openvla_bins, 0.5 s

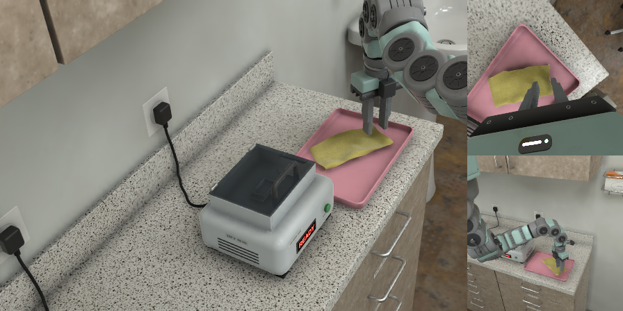R 324 -69 1478, 8 78 62, 91 -30 26, 30. Base. Camera 928, -9 -78 -62

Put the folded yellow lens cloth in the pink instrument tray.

122 128 142 128 128 128 71 128 128 128
